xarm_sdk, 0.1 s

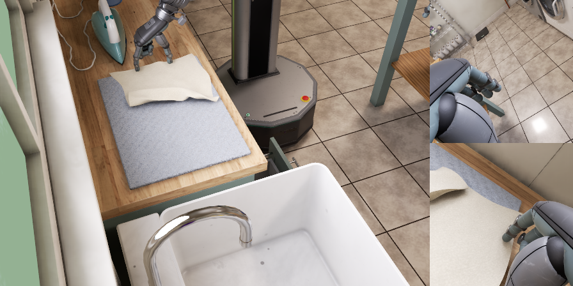R 418 -631 888, 8 0 -100, 2 -100 0, 66, tips 22 -2 148, 19 113 149, 7 52 85, -12 48 75, -25 47 68. L 729 265 1006, 0 0 -100, -100 0 0, 114, tips 18 13 147, 25 -124 148, 5 -124 149, -15 -125 145, -33 -123 122. Camera 1721 -848 1879, -64 21 -73, 34 94 -3
right.set_servo_cartesian([418.1, -630.6, 888.3, 179.9, -4.5, 1.1])
right.set_gripper_position(495)
right.move_thumb(21.6, -2.1, 148.4)
right.move_index(18.5, 112.7, 149.3)
right.move_middle(7.2, 51.5, 85.0)
right.move_ring(-11.5, 48.0, 75.3)
right.move_little(-25.2, 47.1, 68.4)
left.set_servo_cartesian([728.8, 265.4, 1005.8, 179.9, 0.1, -90.0])
left.set_gripper_position(850)
left.move_thumb(17.9, 12.6, 147.0)
left.move_index(25.1, -124.1, 148.4)
left.move_middle(4.8, -124.5, 149.1)
left.move_ring(-14.9, -125.3, 144.6)
left.move_little(-33.4, -122.9, 122.4)

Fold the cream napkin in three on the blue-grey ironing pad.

right.set_servo_cartesian([417.1, -630.7, 895.9, 179.6, -4.1, 1.2])
right.set_gripper_position(484)
right.move_thumb(18.0, -1.1, 148.4)
right.move_index(18.0, 112.0, 149.7)
right.move_middle(7.2, 51.6, 85.7)
right.move_ring(-11.6, 48.4, 76.2)
right.move_little(-24.7, 47.3, 68.7)
left.set_servo_cartesian([728.8, 265.5, 1005.6, 179.9, 0.1, -90.0])
